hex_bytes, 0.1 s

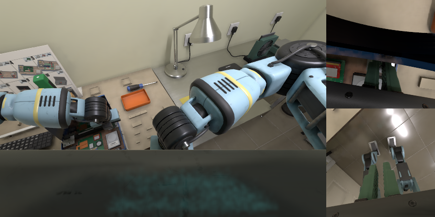R 22 446 121, 0 100 0, 100 0 0, 11. L -256 560 307, -12 96 26, 93 1 38, 7. Base. Head 0 54. Camera 1418, 0 81 58, 100 0 0

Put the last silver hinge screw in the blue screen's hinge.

800800800800800800E707F78017BA800800800FEC800800800800800
